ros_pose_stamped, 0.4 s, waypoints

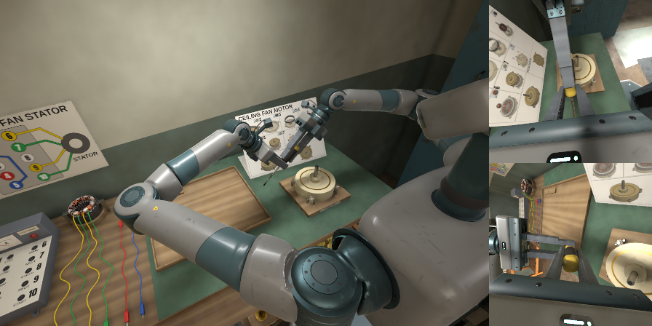R 548 -17 217, 0 71 -71, 0 -71 -71, 29. L 548 7 197, 0 -65 -76, -100 1 0, 26. Base. Camera -31 391 775, 72 -29 -63, -43 -90 -8
right_pose: {position: {x: 0.5479, y: -0.0171, z: 0.2170}, orientation: {x: -0.924, y: 0.002, z: -0.001, w: 0.382}}
right_gripper: {position: 0.0291}
left_pose: {position: {x: 0.5484, y: 0.0070, z: 0.1971}, orientation: {x: 0.662, y: -0.666, z: 0.245, w: 0.243}}
left_gripper: {position: 0.0264}
base: {forward: 0.0000, left: 0.0000, turn_left: 0.000}

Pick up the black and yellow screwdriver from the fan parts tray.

right_pose: {position: {x: 0.5481, y: -0.0174, z: 0.2169}, orientation: {x: -0.924, y: 0.002, z: -0.001, w: 0.382}}
right_gripper: {position: 0.0000}
left_pose: {position: {x: 0.5483, y: 0.0073, z: 0.1971}, orientation: {x: 0.662, y: -0.666, z: 0.244, w: 0.244}}
left_gripper: {position: 0.0464}
base: {forward: 0.0000, left: 0.0001, turn_left: 0.000}
